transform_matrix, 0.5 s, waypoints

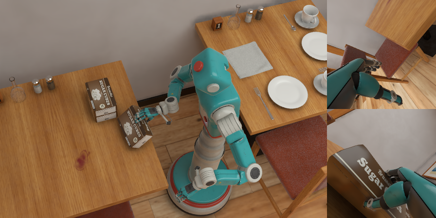R 356 -80 838, 73 6 -68, 68 5 73, 52, tips 10 -1 82, 15 65 84, 3 58 83, -8 59 81, -18 63 70. L 275 292 794, 0 0 -100, -100 0 0, 63, tips 10 8 81, 14 -69 82, 3 -70 83, -8 -70 80, -19 -69 68. Camera 680 891 2547, -22 -50 -84, -94 33 5
right matrix: -0.078 0.679 0.730 0.356 0.997 0.047 0.063 -0.080 0.008 0.733 -0.680 0.838; gripper: 0.052; thumb: 0.010 -0.001 0.082; index: 0.015 0.065 0.084; middle: 0.003 0.058 0.083; ring: -0.008 0.059 0.081; little: -0.018 0.063 0.070
left matrix: 0.000 -1.000 -0.001 0.275 -1.000 0.000 0.001 0.292 -0.001 0.001 -1.000 0.794; gripper: 0.063; thumb: 0.010 0.008 0.081; index: 0.014 -0.069 0.082; middle: 0.003 -0.070 0.083; ring: -0.008 -0.070 0.080; little: -0.019 -0.069 0.068

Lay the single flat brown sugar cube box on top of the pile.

right matrix: -0.082 0.909 0.410 0.392 0.997 0.073 0.038 -0.077 0.004 0.411 -0.911 0.847; gripper: 0.037; thumb: 0.012 0.040 0.074; index: 0.014 0.046 0.085; middle: 0.003 0.045 0.081; ring: -0.007 0.051 0.080; little: -0.018 0.061 0.071
